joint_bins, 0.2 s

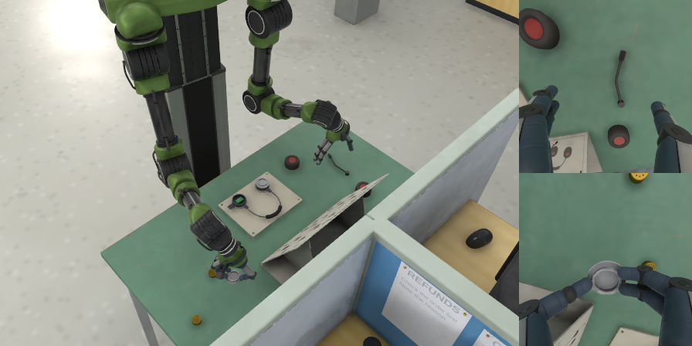R joints 7 16 94 26 -79 139, 612 -243 927, 1 0 -100, -81 -58 -1, 31, tips 0 -25 129, 12 23 130, -12 24 130. L joints 11 -13 130 -38 -100 -121, 362 344 943, 0 0 -100, 13 99 0, 126, tips 0 75 145, 12 -74 147, -12 -74 147. Torso joints 677. Base. Camera 1346 -614 2307, -57 36 -74, 53 85 0

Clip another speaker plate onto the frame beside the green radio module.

115 103 159 127 123 132 33 128 128 128 128 128 128 128 128 128 128 128 128 128 128 128 255 128 128 128 128 128 128 128 128 128 128 128 128 128
